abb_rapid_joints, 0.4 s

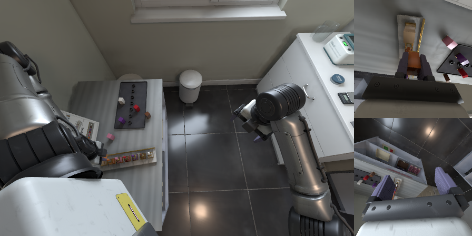R joints 62 8 -60 95 62 -115 73, 493 18 381, 0 0 -100, 0 -100 0, 94. L joints -23 85 -75 139 -11 -54 59, -4 363 139, 0 0 -100, 59 81 0, 24. Torso joints 520. Base. Camera 198 45 855, 26 30 -92, 76 -65 0
T_ROB_R: MoveAbsJ [62.5,8.3,-60.0,95.2,62.3,-115.2,73.3], vmax, fine, tool0;
T_ROB_R: g_MoveTo 94.0;
T_ROB_L: MoveAbsJ [-23.4,85.2,-75.1,138.9,-10.6,-54.1,59.1], vmax, fine, tool0;
T_ROB_L: g_MoveTo 23.6;
Set_torso [520.0];
Set_base [0.0,0.0,0.0];

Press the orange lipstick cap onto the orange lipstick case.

T_ROB_L: MoveAbsJ [-23.6,82.3,-74.8,138.0,-10.1,-55.6,62.0], vmax, fine, tool0;
T_ROB_L: g_MoveTo 15.7;
Set_base [0.1,-0.1,0.0];
